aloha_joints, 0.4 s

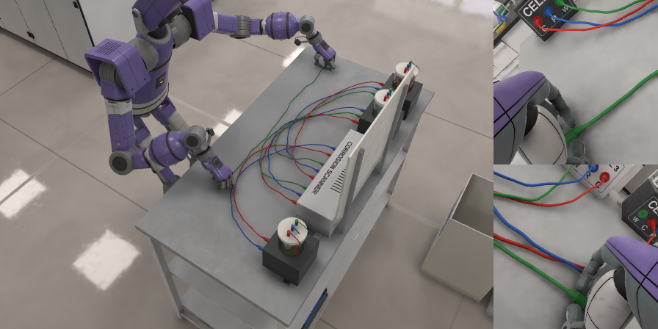R joints 37 28 -23 123 9 -90 32, 470 -182 -5, 0 -8 -100, 100 -2 1, 9, tips 18 30 106, 18 64 107, 6 43 74, -10 40 66. L joints 31 54 18 71 61 -62 -30, 462 597 -4, 1 8 -100, -100 -1 -1, 9, tips 18 -30 106, 18 -64 107, 6 -43 74, -10 -40 66. Torso joints 433. Base. Camera 1142 -921 1331, -38 50 -78, 82 57 -3
[0.536, 0.938, 0.321, 1.244, 1.071, -1.081, -0.519, 0.09, 0.018, -0.030, 0.106, 0.018, -0.064, 0.107, 0.006, -0.043, 0.074, -0.010, -0.040, 0.066, 0.645, 0.490, -0.400, 2.144, 0.156, -1.564, 0.550, 0.10, 0.018, 0.030, 0.106, 0.018, 0.064, 0.107, 0.006, 0.043, 0.074, -0.010, 0.040, 0.066, 0.433, 0.000, 0.000, 0.000]

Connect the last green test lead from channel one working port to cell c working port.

[0.534, 0.936, 0.318, 1.243, 1.069, -1.082, -0.518, 0.03, 0.018, -0.035, 0.107, 0.019, -0.060, 0.108, 0.006, -0.044, 0.074, -0.010, -0.040, 0.066, 0.645, 0.490, -0.402, 2.141, 0.156, -1.564, 0.549, 0.03, 0.018, 0.035, 0.106, 0.018, 0.060, 0.108, 0.006, 0.043, 0.074, -0.010, 0.041, 0.065, 0.433, 0.000, 0.000, 0.000]
